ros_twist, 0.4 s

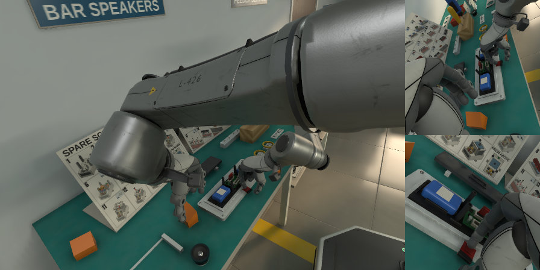R 528 212 31, 7 -2 -100, 98 -21 7, 15, tips 15 27 134, 17 70 135, 7 47 80, -11 44 72. L 566 486 218, 0 0 -100, -21 98 0, 66, tips 12 -10 134, 26 -92 135, 7 -92 135, -11 -44 71. Base. Camera 347 744 565, 48 -73 -49, -86 -49 -11

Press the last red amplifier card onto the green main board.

right_twist: {linear: {x: -0.009, y: 0.001, z: -0.003}, angular: {x: 0.00, y: 0.00, z: 0.00}}
right_gripper: {position: 0.017}
right_thumb: {thumb_x: 0.000, thumb_y: 0.000, thumb_z: 0.000}
right_index: {index_x: -0.002, index_y: 0.012, index_z: 0.000}
right_middle: {middle_x: 0.000, middle_y: 0.000, middle_z: 0.000}
right_ring: {ring_x: 0.000, ring_y: 0.000, ring_z: 0.000}
left_twist: {linear: {x: 0.000, y: 0.000, z: 0.000}, angular: {x: 0.00, y: 0.00, z: 0.00}}
left_gripper: {position: 0.066}
left_thumb: {thumb_x: 0.000, thumb_y: 0.000, thumb_z: 0.000}
left_index: {index_x: 0.000, index_y: 0.000, index_z: 0.000}
left_middle: {middle_x: 0.000, middle_y: 0.000, middle_z: 0.000}
left_ring: {ring_x: 0.000, ring_y: 0.000, ring_z: 0.000}
cmd_vel: {linear: {x: 0.000, y: 0.000}, angular: {z: 0.000}}
